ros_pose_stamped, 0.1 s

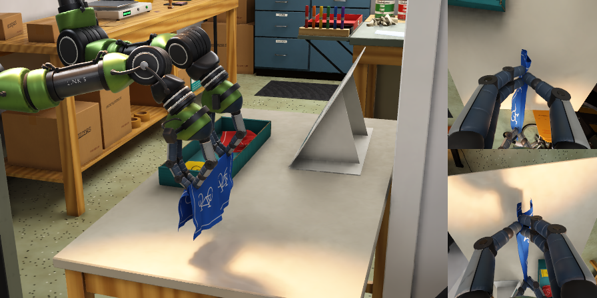R 569 -103 159, 3 0 -100, -100 0 -3, 0, tips 0 -10 145, 12 4 146, -12 2 147. L 568 86 160, 3 0 -100, 100 0 3, 0, tips 0 9 145, 12 -4 146, -12 -3 147. Base. Camera 1007 -1136 621, -32 89 -34, 94 33 -1
right_pose: {position: {x: 0.5693, y: -0.1032, z: 0.1594}, orientation: {x: -0.708, y: 0.706, z: -0.010, w: 0.009}}
right_gripper: {position: 0.0000}
right_thumb: {thumb_x: 0.0000, thumb_y: -0.0099, thumb_z: 0.1453}
right_index: {index_x: 0.0115, index_y: 0.0040, index_z: 0.1462}
right_middle: {middle_x: -0.0115, middle_y: 0.0024, middle_z: 0.1468}
left_pose: {position: {x: 0.5683, y: 0.0857, z: 0.1599}, orientation: {x: 0.707, y: 0.707, z: 0.011, w: 0.008}}
left_gripper: {position: 0.0000}
left_thumb: {thumb_x: 0.0000, thumb_y: 0.0091, thumb_z: 0.1451}
left_index: {index_x: 0.0115, index_y: -0.0040, index_z: 0.1463}
left_middle: {middle_x: -0.0115, middle_y: -0.0028, middle_z: 0.1468}
base: {forward: 0.0000, left: 0.0000, turn_left: 0.000}

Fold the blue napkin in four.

right_pose: {position: {x: 0.6090, y: -0.1038, z: 0.1636}, orientation: {x: -0.708, y: 0.706, z: -0.007, w: 0.005}}
right_thumb: {thumb_x: 0.0000, thumb_y: -0.0029, thumb_z: 0.1427}
right_index: {index_x: 0.0115, index_y: -0.0005, index_z: 0.1441}
right_middle: {middle_x: -0.0115, middle_y: -0.0033, middle_z: 0.1443}
left_pose: {position: {x: 0.6080, y: 0.0850, z: 0.1640}, orientation: {x: 0.707, y: 0.707, z: 0.005, w: 0.005}}
left_thumb: {thumb_x: 0.0000, thumb_y: 0.0028, thumb_z: 0.1426}
left_index: {index_x: 0.0115, index_y: 0.0007, index_z: 0.1442}
left_middle: {middle_x: -0.0115, middle_y: 0.0029, middle_z: 0.1441}
base: {forward: 0.0000, left: -0.0002, turn_left: 0.000}
